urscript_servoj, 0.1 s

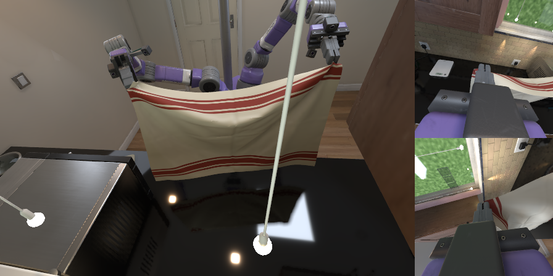R joints 130 60 143 90 -59 51 80, 288 -610 502, 95 -22 -21, -20 5 -98, 2. L joints -15 33 28 70 -21 20 -9, 604 -139 503, 68 -68 -27, -71 -71 0, 2. Torso joints 286. Camera 865 -706 754, -64 35 -68, 58 81 -13
servoj([2.2605, 1.0392, 2.4891, 1.5714, -1.0340, 0.8924, 1.4022]) # right
rq_move(249) # right
servoj([-0.2584, 0.5758, 0.4831, 1.2271, -0.3728, 0.3429, -0.1581]) # left
rq_move(249) # left
set_torso([0.286])

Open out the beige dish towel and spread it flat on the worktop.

rq_move(243) # right
rq_move(243) # left
